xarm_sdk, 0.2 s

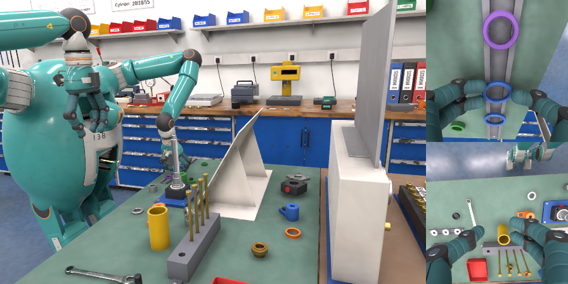R 325 -274 307, 0 0 -100, -1 100 0, 34, tips 0 -26 145, 12 25 146, -12 25 146. L 288 226 9, -1 30 -95, -100 -1 0, 31, tips 0 26 129, 12 -21 130, -12 -23 130. Base. Camera 856 -838 457, -34 90 -26, 94 34 -4
right.set_servo_cartesian([324.6, -273.6, 306.8, 180.0, -0.1, -179.5])
right.set_gripper_position(231)
right.move_thumb(0.0, -26.1, 145.2)
right.move_index(11.5, 25.1, 146.3)
right.move_middle(-11.5, 25.3, 146.4)
left.set_servo_cartesian([288.5, 225.9, 9.1, 179.8, 17.4, -89.6])
left.set_gripper_position(207)
left.move_thumb(0.0, 26.0, 129.3)
left.move_index(11.5, -21.0, 129.9)
left.move_middle(-11.5, -22.6, 130.4)
base.move(0.0, 0.0, 0.0)

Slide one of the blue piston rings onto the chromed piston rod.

right.set_gripper_position(232)
right.move_thumb(0.0, -26.2, 145.2)
right.move_index(11.5, 25.2, 146.2)
right.move_middle(-11.5, 26.0, 146.7)
left.set_servo_cartesian([288.5, 225.8, 12.1, 179.8, 17.4, -89.6])
left.set_gripper_position(107)
left.move_thumb(0.0, 20.3, 127.1)
left.move_index(11.5, -17.8, 128.9)
left.move_middle(-11.5, -16.5, 128.4)
base.move(0.0, -0.2, 0.0)
